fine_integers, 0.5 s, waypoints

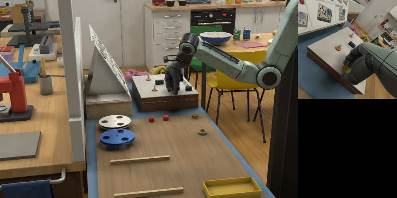R 180 -524 94, 0 0 -100, -72 -70 0, 28, tips 19 33 148, 30 81 150, 8 80 150, -13 48 79. Base. Camera 1725 138 656, -84 -43 -34, -45 89 -2
17979,-52400,9448,28939,-12179,-39,2811,1946,3328,14804,3037,8052,14965,794,8045,14964,-1328,4846,7913,0,0,0

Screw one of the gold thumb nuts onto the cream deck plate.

17834,-52362,9414,31370,-946,-55,3265,1853,2911,14910,3097,8101,15023,794,8113,14983,-1328,4852,7963,2,0,3
